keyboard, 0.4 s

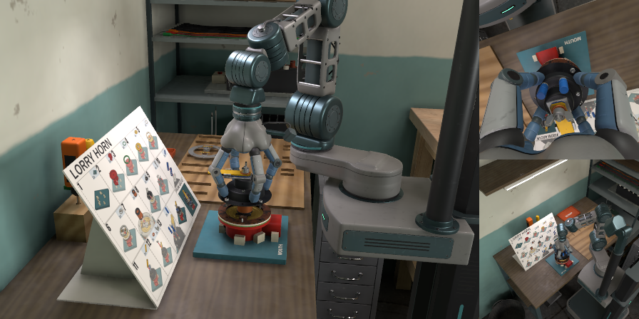R 22 449 996, 0 100 0, -93 0 -38, 78, tips 0 -48 157, 48 0 157, 0 48 157, -49 0 157. Base. Camera 582, 1 36 93, 100 -2 0

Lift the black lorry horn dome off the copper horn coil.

> a15 r19 w39 e3 x15
